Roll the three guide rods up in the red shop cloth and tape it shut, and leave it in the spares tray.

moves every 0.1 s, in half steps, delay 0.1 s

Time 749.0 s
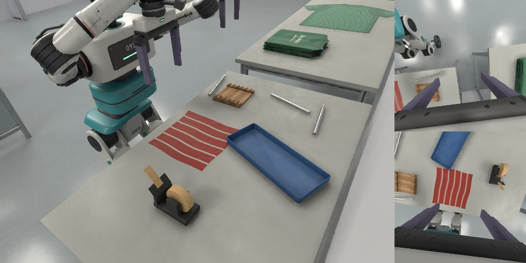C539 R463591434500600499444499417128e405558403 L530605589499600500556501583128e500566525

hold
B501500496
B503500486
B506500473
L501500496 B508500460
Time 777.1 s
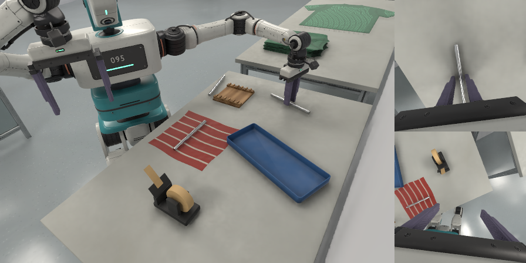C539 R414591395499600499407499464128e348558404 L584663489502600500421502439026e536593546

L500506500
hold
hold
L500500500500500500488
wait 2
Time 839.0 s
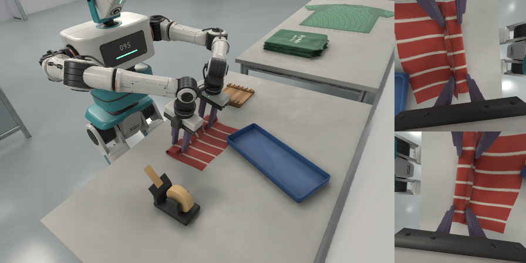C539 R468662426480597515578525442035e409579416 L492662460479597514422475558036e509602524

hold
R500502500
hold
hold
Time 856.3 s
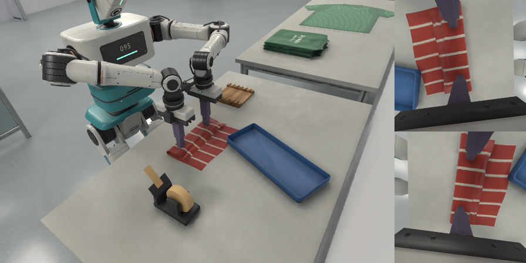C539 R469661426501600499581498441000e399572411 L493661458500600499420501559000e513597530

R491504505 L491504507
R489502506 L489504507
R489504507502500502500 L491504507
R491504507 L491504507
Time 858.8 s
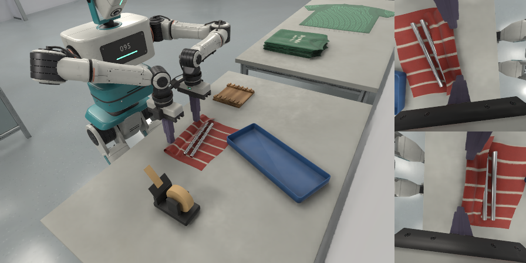C539 R459661433501600500581499441000e393569409 L483661465500600499420501560000e514598534

R500494500 L500498502
R500488502 L500496500
R500486502 L500492500
R502486500 L500490500
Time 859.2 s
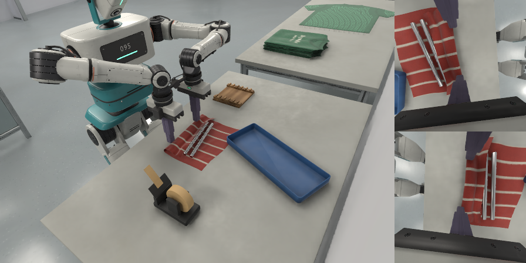C539 R459660433501600500581499441000e393568409 L483661466500600499420501560000e514598534

R502486498500500500514 L502488500500500498514
R503488496500500500512 L504490499500500500507
R507490493500500500536 L504492498500500500521
R513496490 L507494493
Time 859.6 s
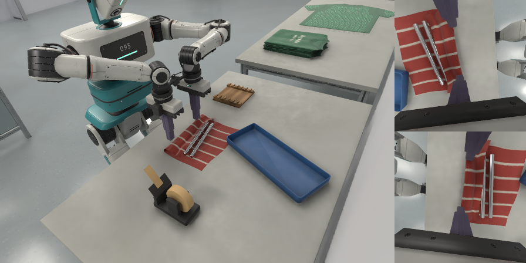C539 R460657433501600500580499441000e393567409 L484658466500600499420501560000e514596534

R519500488500500500540 L509496491500500500540
R520500485500500500540 L511500489500500500526
R522500483500500500540 L513502488500500500526
R522500483498500500540 L513502490
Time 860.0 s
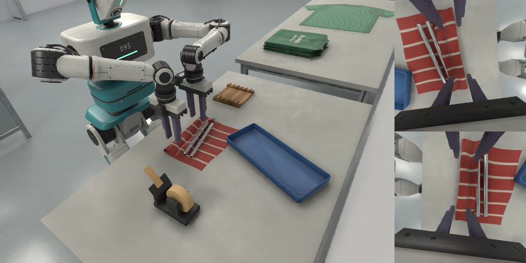C539 R463656430501600500580500441046e394568410 L486658464501600499420501559042e514596533

R520502485498500500540 L513500490500500500522
R520502485500500500527 L513500488
R520502485500500500521 L513502488500500500511
R517502488 L513502490
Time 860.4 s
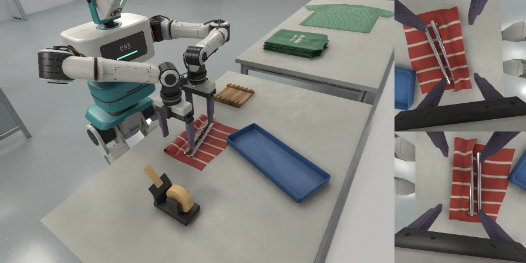C539 R468657427500600500580500441113e398570411 L488658462500600499420501559085e513596531

R511502493 L507502493
R505500495
L500500500
hold
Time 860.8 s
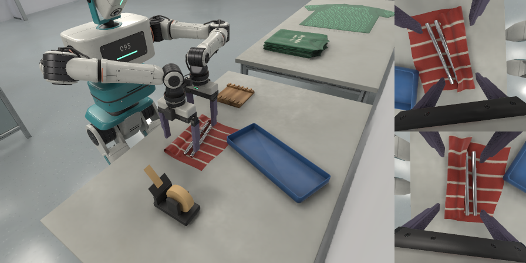C539 R470657425500600500581500441126e400571412 L490658460500600499420501559095e513596531

hold
R498500502500500498488 L498500500500500500490
R495500505500500498463 L496500501500500500468
R491502505 L493500505
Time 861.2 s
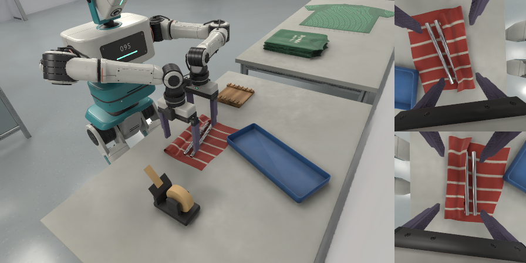C539 R470657425501600500581499441126e399571411 L490658460500600499420501559095e513596531

R491502507500500500460 L491500507500500500460
R489502507 L491500507500500500460
R489502507500500500460 L491500507498500500460
R489502507500500500460 L491502507498500500472
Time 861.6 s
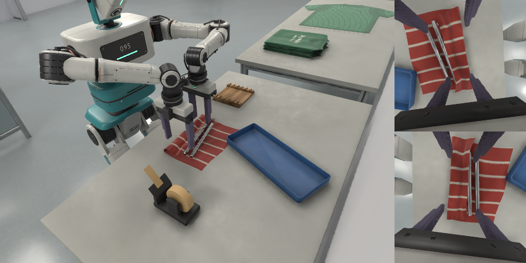C539 R468657427501600499580499441076e397570411 L488658461501600499420501559038e513596532

R489502507500500500460 L491502509500500500479
R489502507500500500465 L491502507
R489502507500500500471 L493500505500500500495
R491504507 L495502505
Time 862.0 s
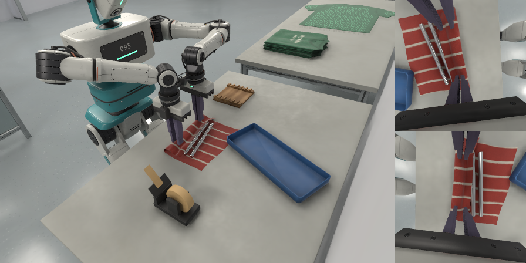C539 R466658428502600499581498441013e396569410 L486658463501600498420502559004e513596532

R493506505 L496504502
R496506502 L498506500
R498506502 L498508500
R498508502 L498508502
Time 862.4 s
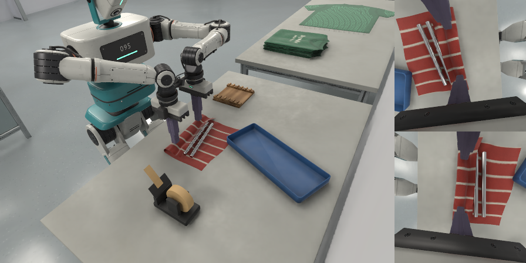C539 R464659429502600499580498441000e395569410 L485659464501600498420502559000e514597533

R498508502 L500506502
L500504500
R500502500
L500502500
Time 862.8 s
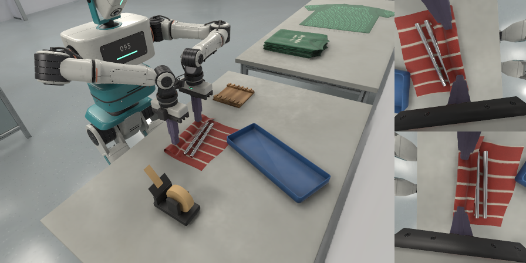C539 R464660430501600499581498441000e395570410 L485660464501600498420502559000e514598533

hold
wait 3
R500502500 L500502500
R500504500
L500504500
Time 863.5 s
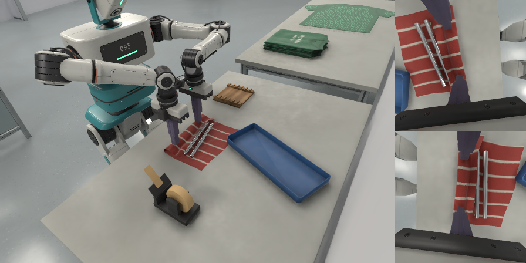C539 R464661430501600499581498441000e396570410 L485661464501600498420502559000e514598533

R500502502
R498504502 L498504502
R496504502 L497504504
R494504503 L495504505
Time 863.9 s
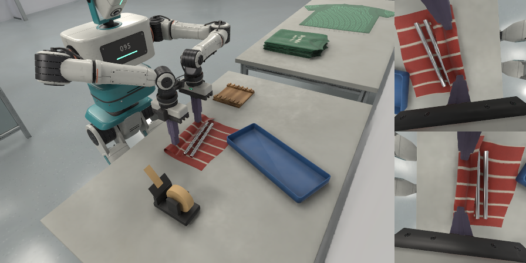C539 R464661430502600499581498441000e396570410 L485661464501600498420502559000e514598533

R495504505 L493504505
R493504505 L493502505
R493504505 L495502507
R493502505 L495504507
